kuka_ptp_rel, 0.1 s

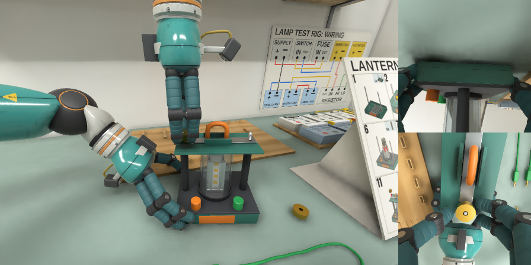R joints 102 46 -87 100 101 -79 -101, 436 -66 977, 0 0 -100, -99 10 0, 27, tips 0 -23 145, 12 22 147, -12 22 146. L joints 69 34 -72 80 -67 51 25, 436 -63 844, -19 -69 -69, 96 -27 0, 103, tips 0 60 146, 12 -60 147, -12 -60 147. Torso joints 486. Base. Head -16 24. Camera 197 -25 1078, 88 -25 -41, -27 -96 0

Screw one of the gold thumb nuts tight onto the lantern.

R: PTP_REL {A1 -0.38, A2 0.01, A3 0.32, A4 -0.03, A5 -0.26, A6 -0.24, A7 -6.11}
R: GRIP(19.3)
L: GRIP(88.8)
